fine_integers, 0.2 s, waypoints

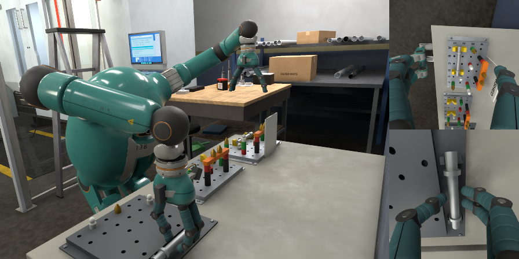R 591 -392 27, 0 -1 -100, 100 -1 0, 23, tips 0 -20 146, 12 19 147, -12 20 147. L 417 333 226, 0 0 -100, 100 -1 0, 126, tips 0 75 145, 12 -74 147, -12 -74 147. Base. Camera 908 -757 390, -56 78 -27, 82 57 -4
59076,-39170,2743,22290,22058,-149,2257,0,-2025,14553,1152,1927,14667,-1152,1958,14688,41652,33318,22625,22320,22062,24,12610,0,7514,14545,1151,-7403,14656,-1152,-7403,14656,0,0,0

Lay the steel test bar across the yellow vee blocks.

58988,-39124,2577,22286,22069,-154,2094,0,-1838,14556,1152,1732,14664,-1152,1713,14686,41652,33323,22625,22319,22063,24,12610,0,7514,14545,1152,-7403,14656,-1151,-7403,14656,2,-11,0
